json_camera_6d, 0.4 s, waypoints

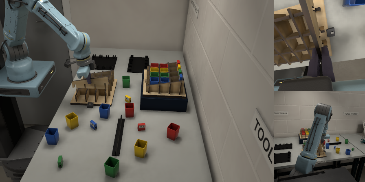R -221 -51 1162, 15 83 54, -6 55 -83, 5. Base. Camera 731, 2 -83 -55
{"arm": {"position": [-0.221, -0.051, 1.162], "rotation": [0.987, -0.092, -0.129, -0.058, 0.548, -0.834], "gripper": 0.005}, "base": [0.000, 0.000, 0.000]}

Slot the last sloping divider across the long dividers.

{"arm": {"position": [-0.220, -0.037, 1.172], "rotation": [0.987, -0.092, -0.130, -0.059, 0.548, -0.834], "gripper": 0.000}, "base": [0.000, 0.000, 0.000]}
